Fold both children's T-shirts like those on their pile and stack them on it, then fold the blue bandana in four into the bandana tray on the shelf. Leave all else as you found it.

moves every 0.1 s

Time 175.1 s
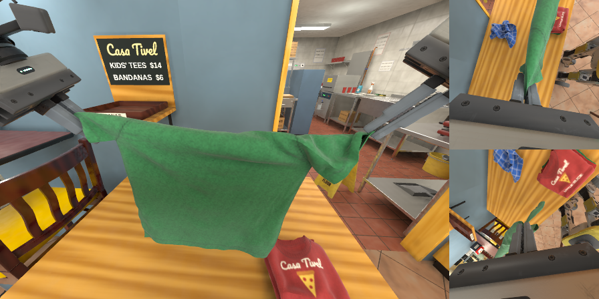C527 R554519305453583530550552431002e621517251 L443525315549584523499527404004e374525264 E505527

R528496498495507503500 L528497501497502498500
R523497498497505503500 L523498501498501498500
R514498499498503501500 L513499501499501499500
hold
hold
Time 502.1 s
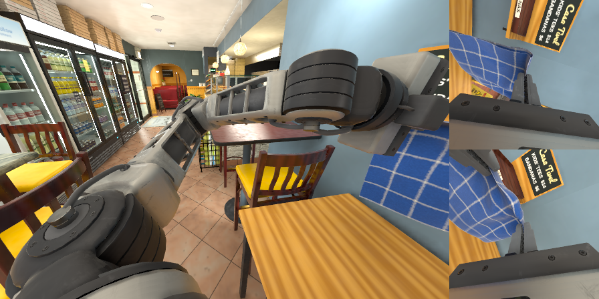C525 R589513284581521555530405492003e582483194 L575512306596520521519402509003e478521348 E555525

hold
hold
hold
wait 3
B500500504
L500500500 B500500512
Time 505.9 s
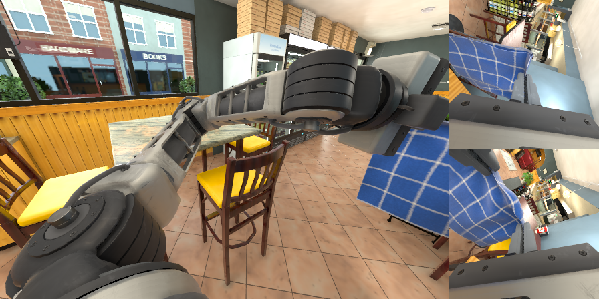C525 R589512284581521555530405492003e582483194 L575512306596520521519402508003e478521348 E555525

B552500500
B559500500
B563500500
B563500500
B561500500
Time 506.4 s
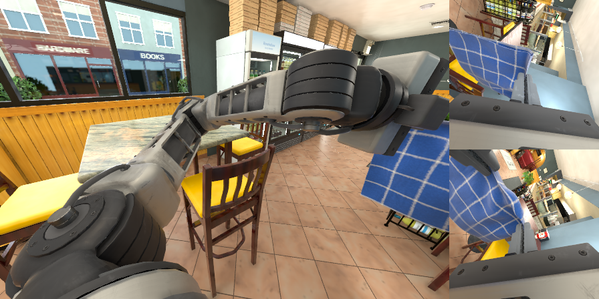C525 R589512284581521555530405492003e581482194 L575512306596520521519402509003e478521347 E555525

B556500500
B548500500
B538500500
B526500500
B513500500
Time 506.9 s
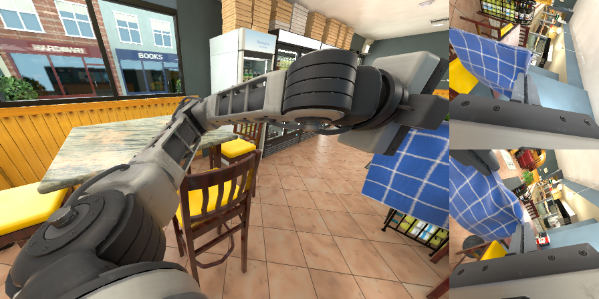C525 R589513284581521555530405492003e581482194 L575512306595521521519402509003e477521347 E555525

B504500498
B500500493
B501500485
B503500477
L502500500 B505500469
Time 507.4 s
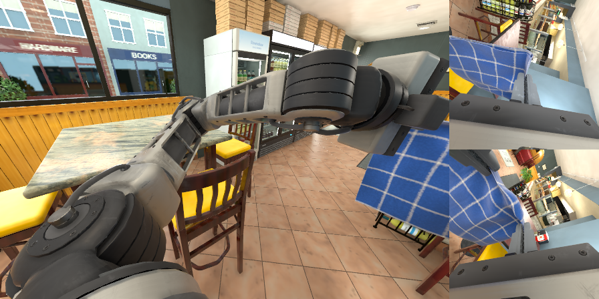C525 R589512284581521555530405492003e582482194 L575512306596520521519402509003e478521348 E555525

B506500462
R501500499 B507500455
R501500499 B508500449
L501500499 B508499444
B509499438
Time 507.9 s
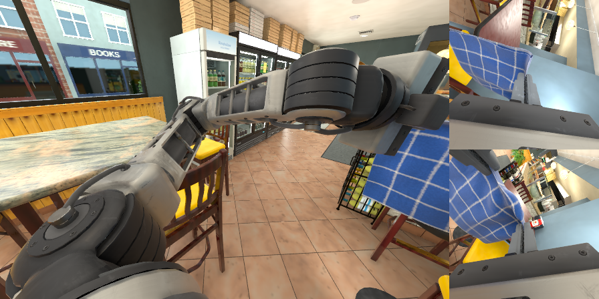C525 R589512283581521555530405492003e582483194 L575512306596520521519402509003e478521347 E555525

B509499433
R500500499500501500500 B510500428
B510500425
B511499422
B511499419
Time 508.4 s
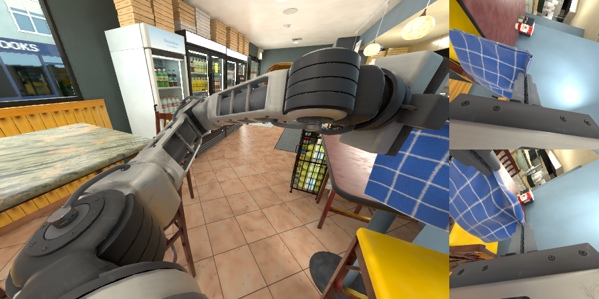C525 R589512283581521554530405492003e582482194 L575512306596520521519402509003e478521347 E555525

L501500499 B511499417
B511499417
B512499417
B512499417
R501500500 B511499417
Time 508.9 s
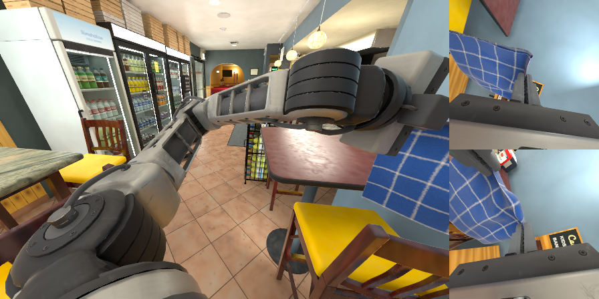C525 R589512283581521554530405492003e581482194 L575512306596520521519402509003e478521347 E555525

B511499419
B510499422
B510499426
B510500430
B509500434
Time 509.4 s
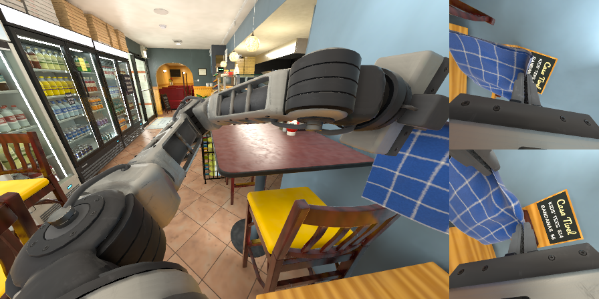C525 R589512283581521554530405492003e581482194 L575512306596520521519402509003e478521347 E555525

B508500439
L499500500 B508499444
R499500500 B507499450
B506500457
B505500464
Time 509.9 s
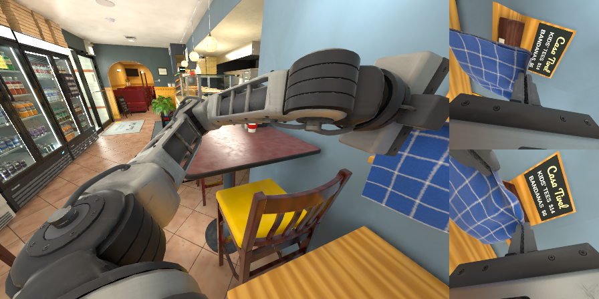C525 R589513283581521554530405492003e581482194 L575512306596520521519402509003e478521347 E555525

R499499501 B504500471
B503500478
L499500500 B502500486
R499500501 L498500501 B501500494
hold
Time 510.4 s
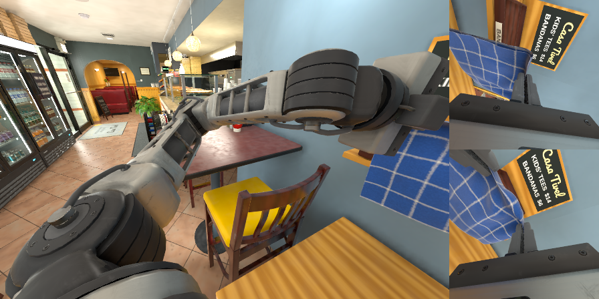C525 R589512284581521554530405492003e581482194 L575512306596520521519402509003e478521348 E555525

hold
hold
hold
E499500
E485498
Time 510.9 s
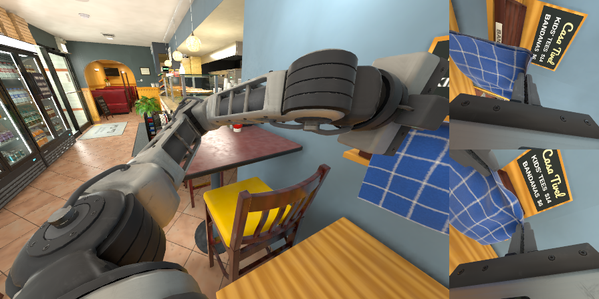C525 R589512284581521554530405492003e581482195 L575512306596520521519402509003e478521348 E555525

E458492
E424486
E393480
E373476
E367475
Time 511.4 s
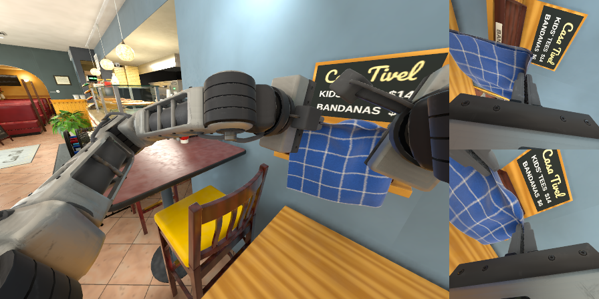C521 R560514315553521582531405504003e588484230 L538514330579520557514402515003e432523330 E532521

E376476
E399481
E433487
hold
hold
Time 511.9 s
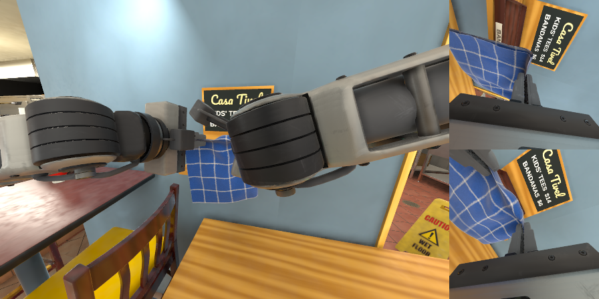C515 R510516334507521598525405519003e575486273 L483516336542520589505402520003e391525285 E503515

hold
hold
hold
hold
hold
hold
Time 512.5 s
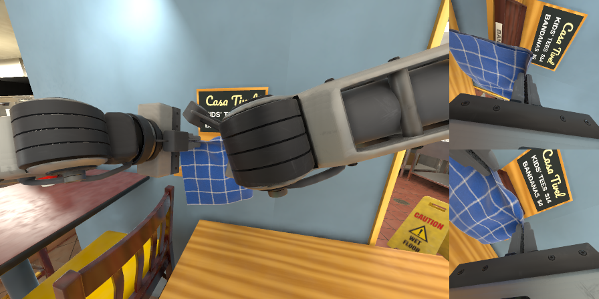C515 R508516334505521598524405519003e575486275 L482516336540520589505402520003e390525284 E502515

hold
R500494502501500500500 L500494502501500500500
R500488505502500500500 L500488505502500500500
R501485507503500500500 L501485507503500499500
R501484509503500499500 L501484509503501499500
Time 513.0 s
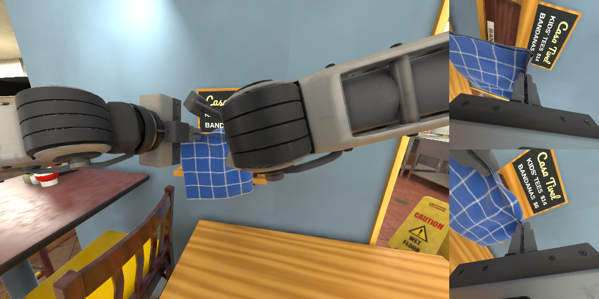C515 R508511337506518598524404516003e575486274 L482511339541517590504402517003e391524284 E502515

R501482510503500499500 L500483511503501499500
R501481511504501500500 L500481512503500499500
R501481512504501500500 L500480512504500499500
R501481513504500499500 L501481513504501499500e503495501
R501481514504500499500 L501483515505501499500
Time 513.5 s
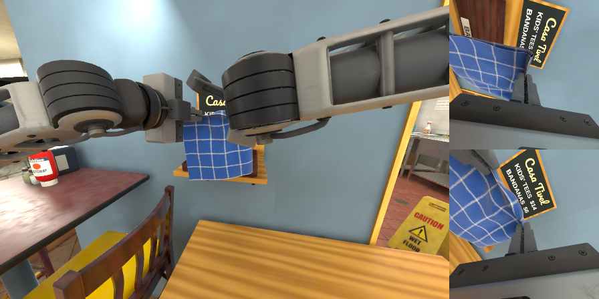C515 R509501343507511599523403510003e575485273 L482501345542511590502401511003e393523285 E502515

R501483515505500499500 L501485516505500499500
R501486517505500499500 L501488517504500499500
R502490518504500499500 L501490519504501499500
R502493520504500500500 L501493520504501499500
R502496521503500500500 L501496521503500499500
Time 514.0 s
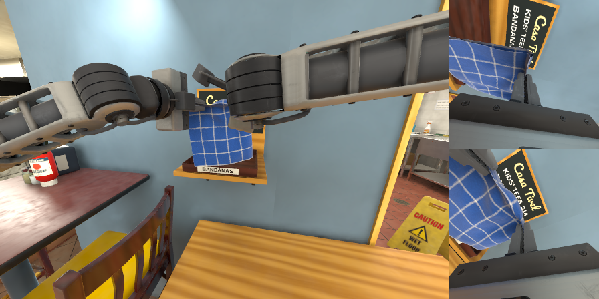C515 R510495353507503600522402502003e574486275 L483495355543503590501400503003e395523288 E502515

R502498522e494500503 L501497522502500500500e506500505
R503498523502500499500e492497500 L502497523502500500500e507499505
R503497524e492500503 L502498524e508500506
R503498526501500500500e493504507 L502499526501500500500
R503500528501500500500e491503506 L503499528502500500500
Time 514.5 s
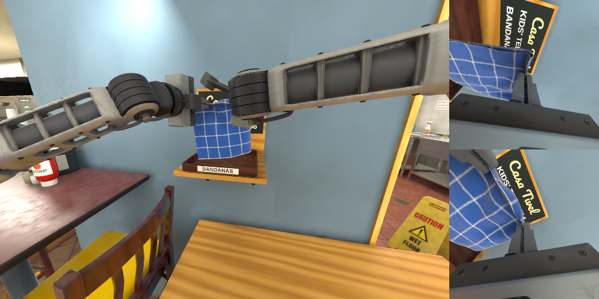C515 R511494367508501600521402500003e571487277 L484494369543501590501400501003e400524291 E502515

R503500528502500500500e489500505 L504499528
R504499527e490503506 L504499528501500499500
R504499527501500500500e492507509 L504499527
R504499528 L504501528501500500500
R503499528501500500500 L503500528502500500500
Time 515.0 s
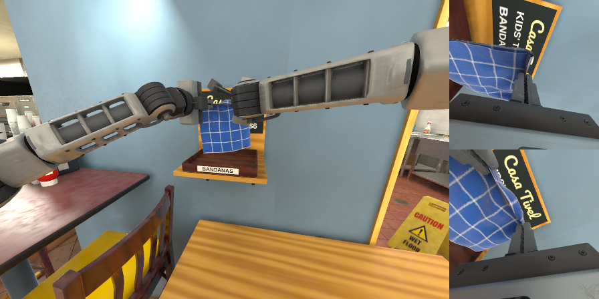C515 R513493382508499600521402498003e565489281 L486494384543499590500400499003e408524296 E502515

R503499527 L502500527
R503500525501500499500 L503499525501500499500
R503500524 L504499523
R502500523502500500500 L504499522501500500500e516495505
R502500521 L502499521e515494504
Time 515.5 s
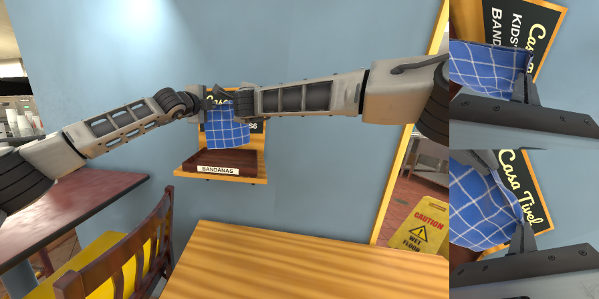C515 R515493396508497600520402495003e560495287 L488494398543497590500400497003e417523300 E502515

R501500517 L502499518501500500500e514496504
R501499510 L501500510
hold
L499500500
hold
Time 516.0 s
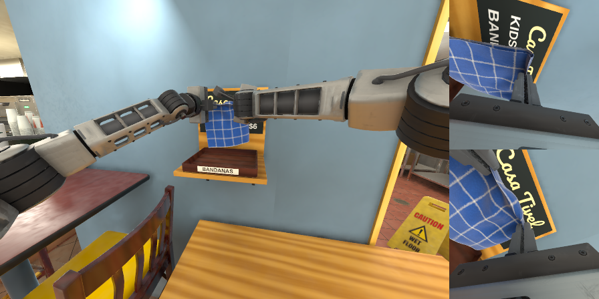C515 R515493399508497600520402495003e557498289 L488494401543497590500400496003e420523301 E502515

hold
hold
hold
hold
hold
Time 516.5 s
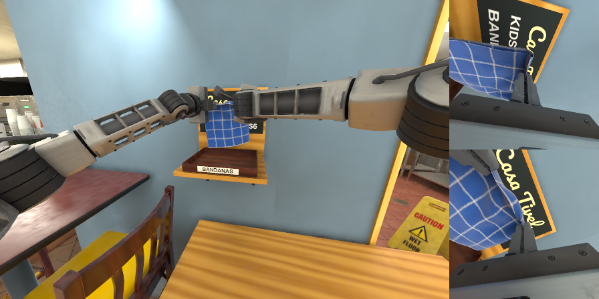C515 R515493399508497600520402495003e557498289 L488494401543497590500400496003e420523301 E502515

hold
hold
hold
hold
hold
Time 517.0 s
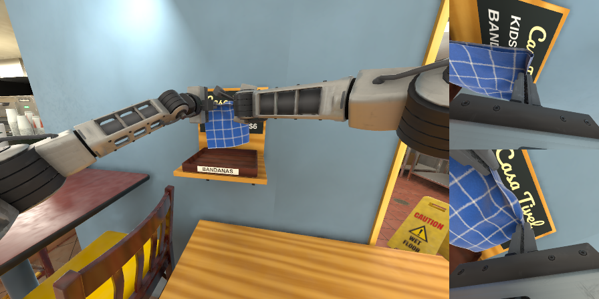C515 R515493399508497600520402495003e557498289 L488494401543497590500400496003e420523301 E502515

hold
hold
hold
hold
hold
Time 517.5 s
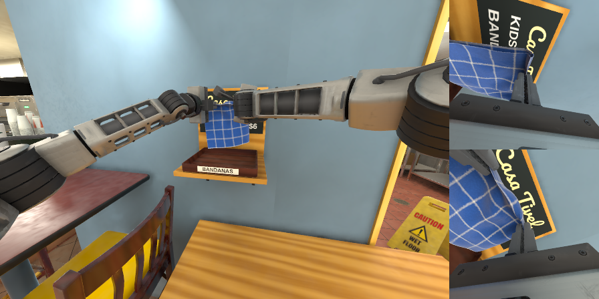C515 R515493399508497600520402495003e557498289 L488494401543497590500400496003e420523301 E502515

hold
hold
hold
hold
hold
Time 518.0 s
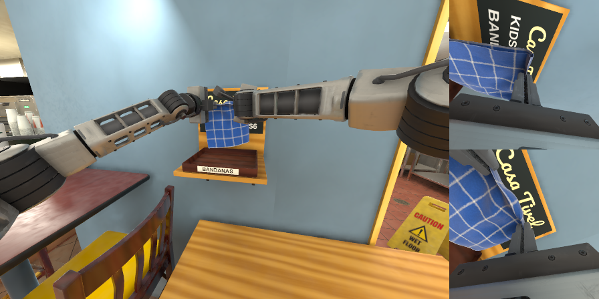C515 R515493399508497600520402495003e557498289 L488494401543497590500400496003e420523301 E502515

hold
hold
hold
R501501503 L502500506
R502503507 L503501512500501500500
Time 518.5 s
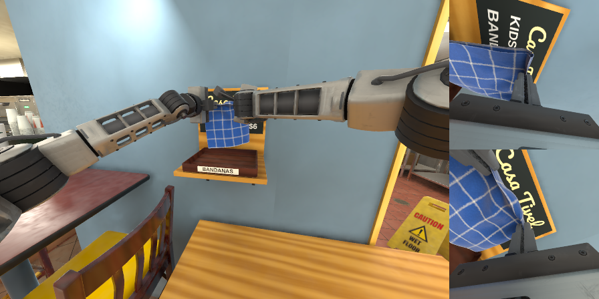C515 R515494400508497600521402495003e557498289 L489494403544497590500400496003e421523302 E502515

R502505510500501501500 L503502515
R502505511 L502502515
R501506510500501502500 L503502515500501500500
R502507510 L504504514
R502508510500501502500 L503505514
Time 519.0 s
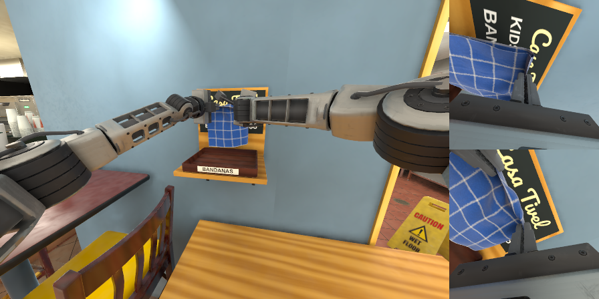C515 R516497406510497599523403495003e554502292 L490496411545497589500400497003e430521303 E502515

R502508509500501502500 L502507513499501500500
R500509507499501502500 L501508511
R500509505 L501509508500501500500
R500511503500501502500 L501509506500501500500
R501512502500501502500 L501510504499501500500
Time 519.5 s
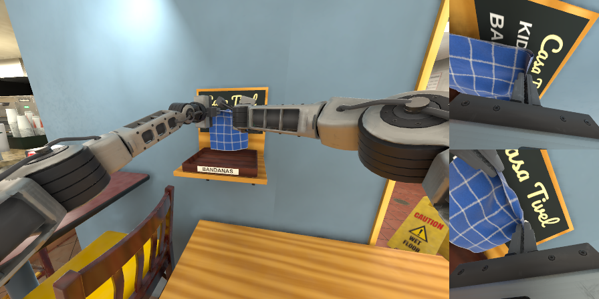C515 R517502409512498599527404495003e551506294 L491500416547498588500400498003e437523304 E502515

R500514500499501501500 L500512500498501501500
R500516497498501501500 L499514497498500501500
R499516495497500501500 L498515495498500500500
R499514494497500501500 L498515493497500500500
R499512493497500501500 L498514491497500501500e482499497
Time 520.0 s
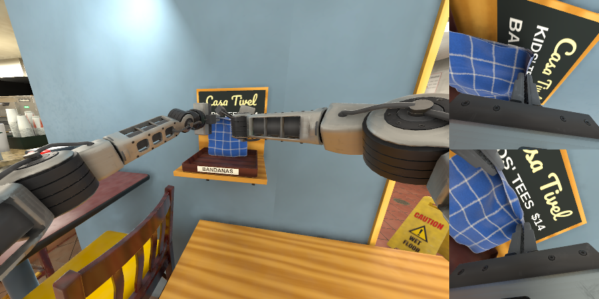C515 R516510407513503599528404499003e553507295 L491508414547502588501400502003e431526304 E502515

R498512492497499501500 L498512490497500501500
R498510491497499501500 L497510489497499501500
R499509491497500501500 L497510489497499501500
R498508490497500501500 L497509489497500501500
R497508489497499500500 L498508488497500501500
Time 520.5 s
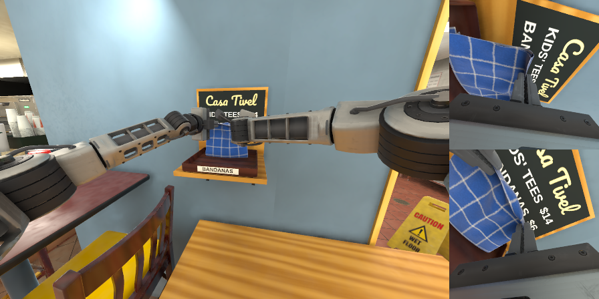C515 R515515402511508599530405505003e557505294 L489513408546508588502400508003e423526303 E502515

R497507490497499500500 L499506488497500501500
R498506491498500501500 L498505488
R497504491498500501500 L497503489498500500500
R497503492 L497503490
R499501495499500500500
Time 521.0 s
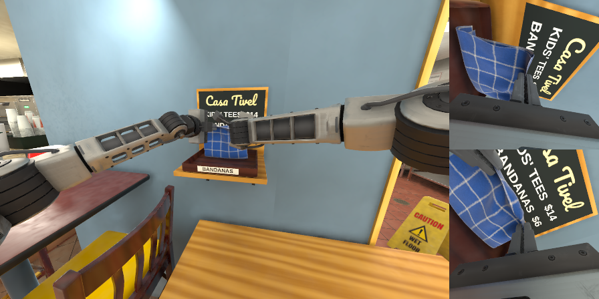C515 R514518397510512599530405508003e559503292 L488515402546511588503401511003e417528301 E502515

hold
hold
L500500500
hold
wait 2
R500502498499500500500 L499502497499499501500
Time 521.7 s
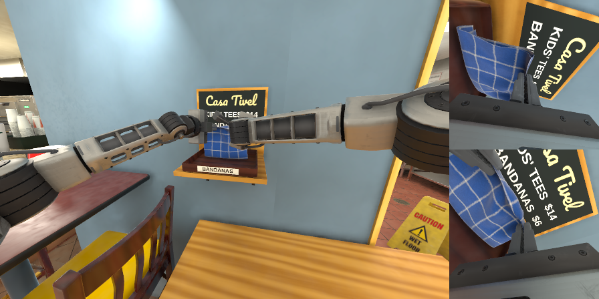C515 R514518397511512599530405509003e559503292 L488515402546511588503401511003e416528301 E502515

R499504495498500501500 L499504494498499501500
R498504493498500501500 L499505492497500500500e494496497
R498505492498499501500 L498507491497500500500
R498506492497500502500 L498507490497500501500
R499507491497500502500 L498508490497500501500
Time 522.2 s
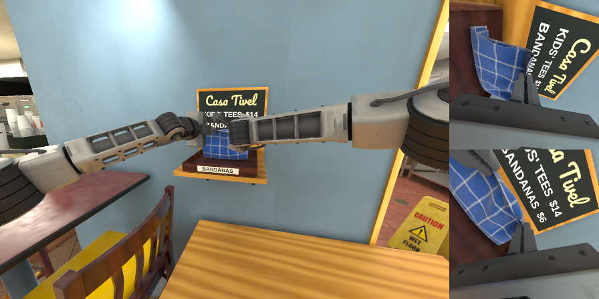C515 R513521393510517598533406513003e561502291 L487519397545517588504401516003e413527299 E502515

R498507490497500502500 L498507490497500501500
R498507490497500502500 L498508489496499501500
R498508490496500502500 L498509489496499501500
R498509490496499501500 L499509489496500501500
R498509491496499501500 L498510489496500501500
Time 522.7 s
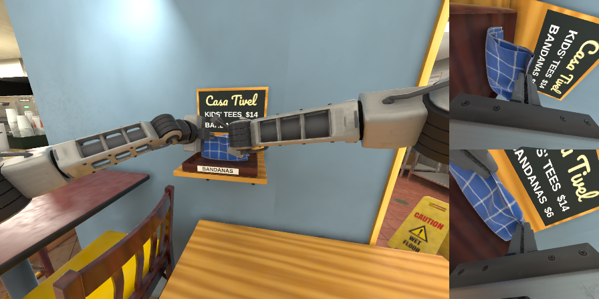C515 R512525387508524597535408519003e563500290 L486523391544523587506403523003e409528298 E502515

R498509491495500502500 L498509488496499501500
R498508490495500502500 L498510487495499501500
R498509490495499501500 L497511487495499501500
R498510491495499501500 L497511488495500501500
R498511491495499501500 L497511490494500501500
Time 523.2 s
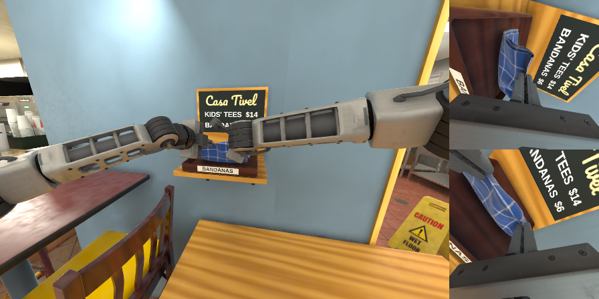C515 R511530382507533594538412528003e565500289 L484529384542532585507405532003e405529296 E502515

R499510492495500501500 L497511491494499502500
R499510494494500501500 L498511491495499502500e496496497
R499510495494499501500 L499510493495500501500
R499510496494499502500 L498510495494500501500
R498510496494500502500 L499510496494500501500
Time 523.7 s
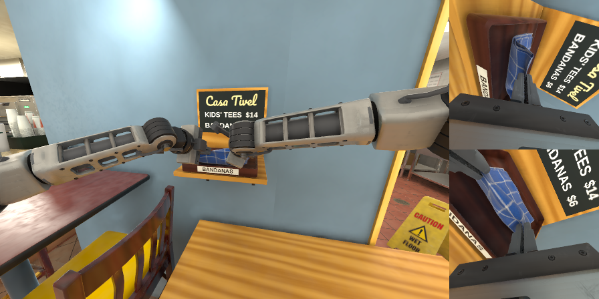C515 R510536379505543590540416538003e567500289 L483535380541542581509410542003e403528295 E502515

R498509497495500501500 L499509496495500501500
R499509497495500501500 L499509496495500501500
R499509497495500501500 L499509496495500501500
R500508498496500501500 L500508498495500501500
R499507499497500501500 L500506499496500501500
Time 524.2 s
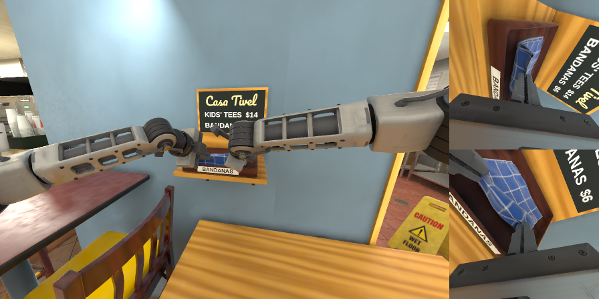C515 R510541378504550586541420544003e567501290 L483540379540549577511414550003e404528295 E502515

hold
hold
R500500499 L500500500
hold
hold
hold
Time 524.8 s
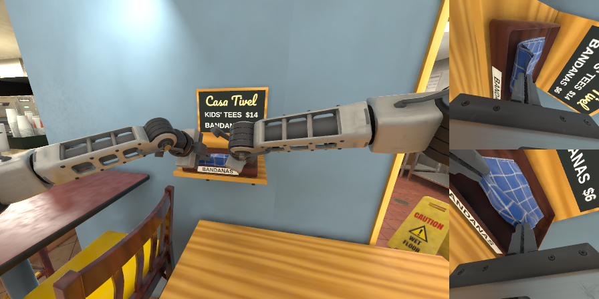C515 R510541377504551586541421545003e567502290 L483540379540550577511414550003e404528295 E502515

L500500499498500501500
R500499499 L500500498496500501500
R500499497499501501500 L500500498494500501500
R500499497 L499501497493500501500
R499500498499501501500 L499501497493500502500
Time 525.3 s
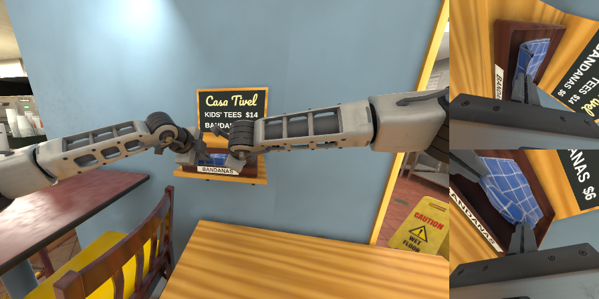C515 R510541376504552585542422545003e567501290 L483540378539558572513420558003e405527296 E502515

R499500498499501502500 L499501498492500502500
R499500498 L500502498491500502500
R500501498499500501500 L500502498491500502500
L500502499492500502500
R500500500498500501500 L500503499493500502500
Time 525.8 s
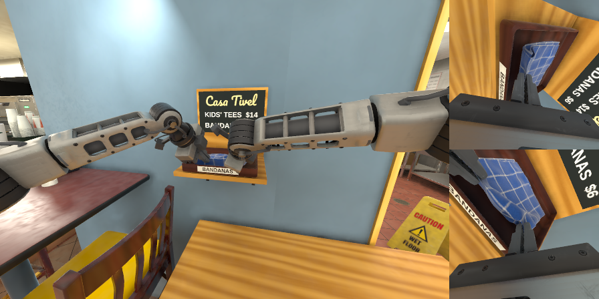C515 R509541375504553584544423547003e567501290 L482541377536570562516430570003e410524297 E502515

R500501500 L500503499493500502500
R501501499499500500500 L500503499493500501500
R500502499499500500500 L500503499494500501500
R500501500 L500503499496500501500
R500501500499500500500
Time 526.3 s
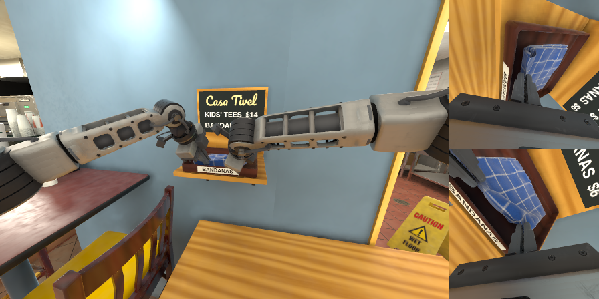C515 R509542375503555583545425548003e567502290 L482543376535576554517438576003e414523299 E502515

R500500500 L500500500499500500500
hold
hold
R500499501500500500505
R501498502500500500509
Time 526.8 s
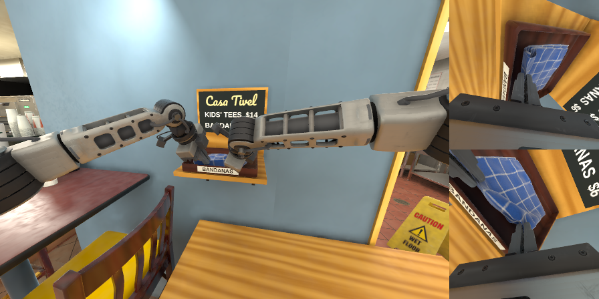C515 R510541376503556583545425548012e567502290 L482543376535577554517438577003e414523299 E502515

R501498502
R501498502500500500506
R501498501
R502497500
R503497499
